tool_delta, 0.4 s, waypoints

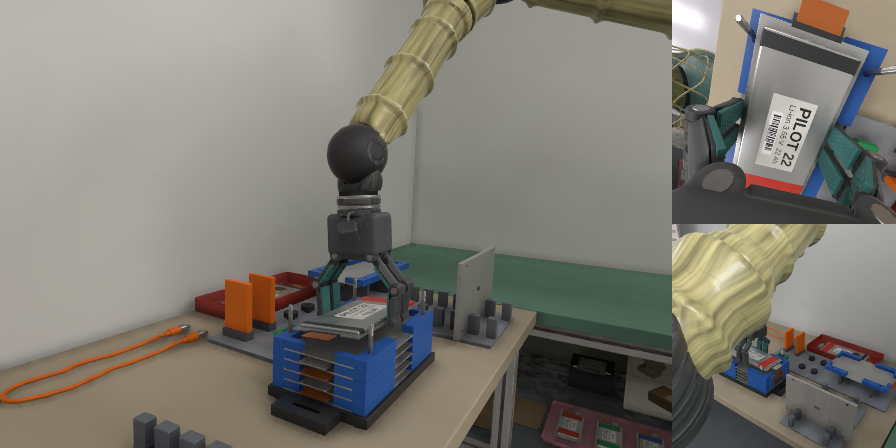R 45 212 637, 6 100 -7, -85 9 52, 100. Base. Camera 1130, 0 13 99, 100 -3 0

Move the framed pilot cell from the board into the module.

R496501508500500500492 B500500500
